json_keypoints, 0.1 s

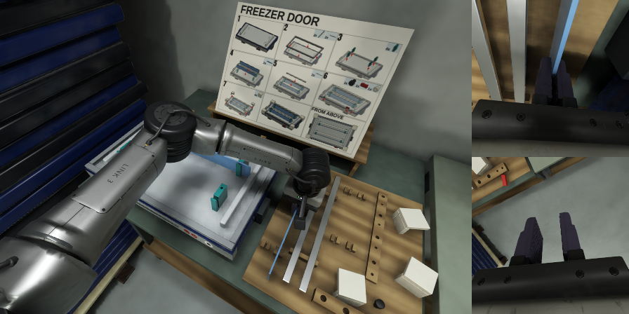R 303 -321 383, 39 0 -92, -1 -100 0, 25. L 572 149 47, 0 0 -100, -25 97 0, 4. Base. Head 44 48. Camera 217 54 620, 48 46 -74, 69 -72 0
{"right": {"points": [256.2, -320.4, 493.4, 303.2, -298.2, 382.8, 302.9, -343.5, 382.9]}, "left": {"points": [572.0, 148.7, 166.9, 568.9, 160.0, 46.9, 574.8, 137.2, 46.9]}, "base": [0.0, 0.0, 0.000], "head": [0.761, 0.840]}

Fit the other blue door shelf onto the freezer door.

{"right": {"points": [256.4, -320.2, 493.4, 303.4, -298.0, 382.9, 303.1, -343.4, 383.0]}, "left": {"points": [571.8, 148.8, 182.9, 569.2, 158.5, 62.9, 574.4, 138.7, 62.9]}, "base": [0.0, 0.1, 0.000], "head": [0.759, 0.840]}
